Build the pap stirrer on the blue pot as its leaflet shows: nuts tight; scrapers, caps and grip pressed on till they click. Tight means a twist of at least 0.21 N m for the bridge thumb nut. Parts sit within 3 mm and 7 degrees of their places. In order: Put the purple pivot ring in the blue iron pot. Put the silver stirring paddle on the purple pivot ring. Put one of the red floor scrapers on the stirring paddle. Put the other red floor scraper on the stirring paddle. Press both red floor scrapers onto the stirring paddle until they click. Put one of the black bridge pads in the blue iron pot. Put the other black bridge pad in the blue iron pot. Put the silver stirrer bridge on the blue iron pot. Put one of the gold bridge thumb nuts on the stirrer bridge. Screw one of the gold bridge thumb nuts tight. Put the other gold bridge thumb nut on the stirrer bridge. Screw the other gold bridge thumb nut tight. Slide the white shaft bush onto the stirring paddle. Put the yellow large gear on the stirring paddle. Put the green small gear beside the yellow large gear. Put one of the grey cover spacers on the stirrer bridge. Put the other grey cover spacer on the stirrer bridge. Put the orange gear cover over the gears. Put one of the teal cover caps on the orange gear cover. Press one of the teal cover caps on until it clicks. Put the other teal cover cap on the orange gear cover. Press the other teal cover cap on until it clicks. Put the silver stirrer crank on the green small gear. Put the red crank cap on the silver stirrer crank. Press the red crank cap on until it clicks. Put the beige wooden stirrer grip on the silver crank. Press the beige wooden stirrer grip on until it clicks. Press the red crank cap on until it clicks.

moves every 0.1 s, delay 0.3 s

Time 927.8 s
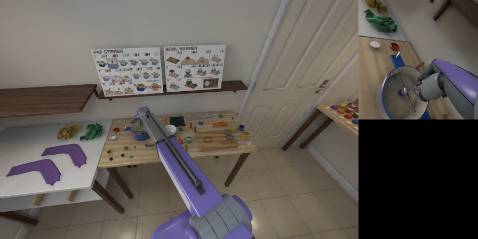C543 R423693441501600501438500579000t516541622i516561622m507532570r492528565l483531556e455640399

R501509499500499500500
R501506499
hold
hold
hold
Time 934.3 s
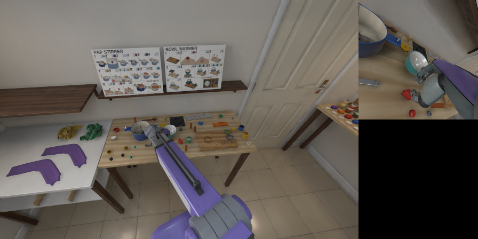C543 R473699408510599496541500591026t515527621i523568623m506568622r491532578l482532570e472643363

R502500499
hold
hold
hold
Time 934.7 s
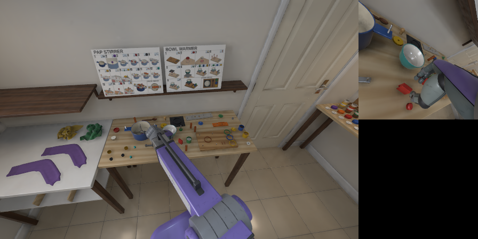C543 R477700405510599494549500587030t515525622i524570623m506570623r491532578l481532570e474644361

hold
R500500500
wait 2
R501499500500501500500
hold
R501501500500500500500
R500508500500499500500
R500516500500498500500
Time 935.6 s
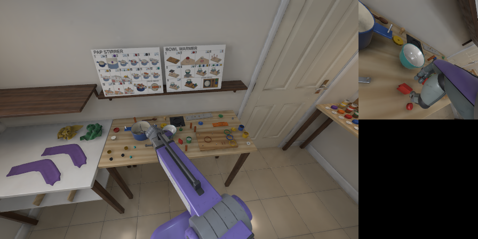C543 R477700406510599494549500587030t515525622i523570623m506570623r491532578l481532570e474644362

R499521501
R499521501500499500500
R500517500500499500500
R501512500
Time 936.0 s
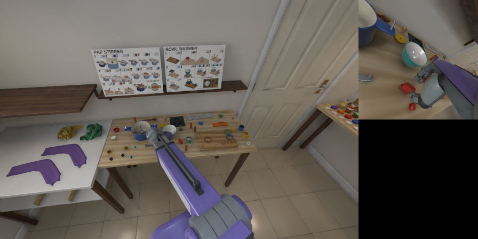C543 R476705406511599494548500588030t515525622i523570623m506570623r491532578l481532570e474647362

R501506500
hold
hold
R500499500500499500500t500501500i500498500m500498500
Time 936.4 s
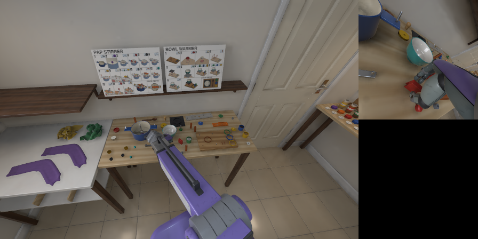C543 R476712406511599494547500588030t515525622i523570623m506570623r491532578l481532570e473654362

Rt500505500i500494500m500495500
R500500500t500508501i500491500m500491500
Rt500510501i500494500m500495500
Rt500504500i500494499m500495500
R501499500t500505500m500496500
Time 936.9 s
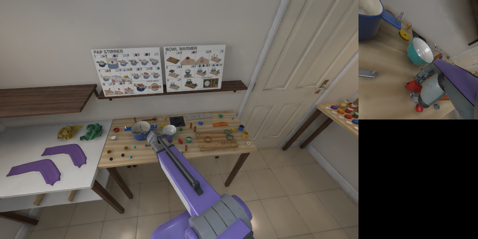C543 R476712406511599494546500589024t515527622i524566623m506567623r491532578l481532570e473654362

Rt500504498m500497499l501500500
Rt501509496i499497499m500496498r500499497l501500497
Rt501513494i499494499m500494497r500499496l502499496
Rt501512495r500499496
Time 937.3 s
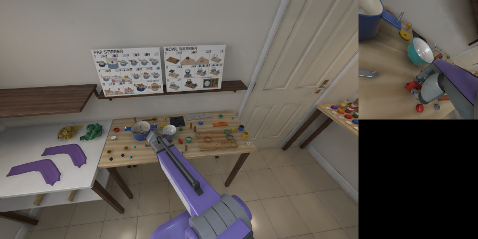C543 R476712406511599494546500589012t515534623i524560622m506561623r491532578l481532570e473654362

R501496500r500499496l502500496
R501492500i499493498r500499496l502500496
R501486500r500499496
R501482500r500499496l501499496
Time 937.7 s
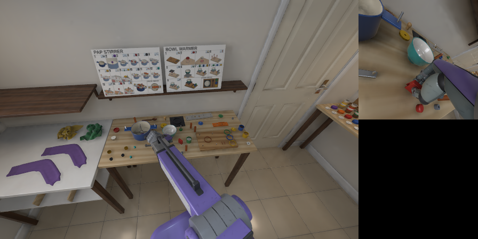C543 R476712406511599494546500589009t516536621i524560622m507560623r492531574l483531566e473654362

R501480499
R500481499t501510496r500499496l500500497
R500488500r500499496l500500498
hold
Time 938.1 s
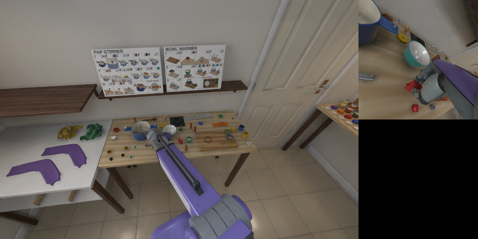C543 R476706406511599494546500589009t515536621i524560622m507560623r492529570l484530561e473650362

R501499500i499494499r500500496l500501498
hold
R501497499
R501488500r500500497
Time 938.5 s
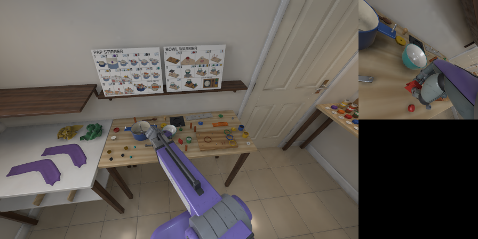C543 R476702406511599494546500589009t515536621i524560622m507560622r492528567l483530558e473646362

R499478501500499500500
R490475509500495500500
R478477519501491499500
R468485527501487499500
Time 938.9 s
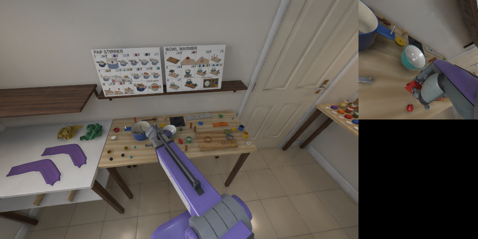C543 R476699406511599494546500589009t515535621i524559622m507560622r492529564l483531556e473644362

R463493532501485499500
R460497534502484499500
R459497533502483499500
R459497532502483499500
